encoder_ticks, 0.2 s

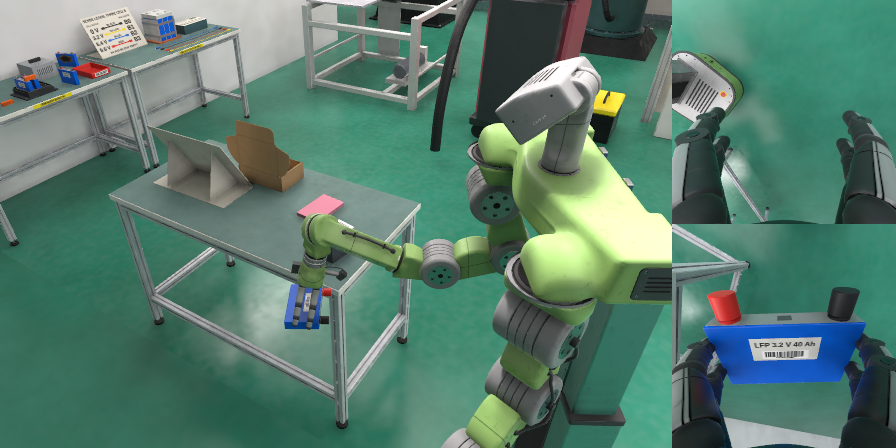R joints 3 -21 80 55 45 -126 -48, 529 -219 184, 22 0 -98, 0 100 0, 126, tips 19 -78 144, 18 81 142, -18 80 143, -18 -77 144. L joints 43 -1 40 74 62 -151 -121, 390 488 117, 0 0 -100, 76 64 0, 126, tips 18 74 147, 18 -74 147, -18 -74 146, -18 74 146. Torso joints 768. Base. Camera 358 815 1182, 6 -81 -58, -100 -5 -3
2085,1806,2955,2677,2566,611,1498,126,19,-78,144,18,81,142,-18,80,143,-18,-77,144,2539,2037,2507,2894,2756,335,674,126,18,74,147,18,-74,147,-18,-74,146,-18,74,146,768,0,0,2048

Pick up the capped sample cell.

2086,1807,2958,2676,2569,608,1500,126,19,-43,151,18,20,149,-18,16,148,-18,-13,148,2538,2038,2506,2893,2755,336,674,126,18,74,147,18,-74,146,-18,-74,146,-18,74,146,768,-17,-6,2065
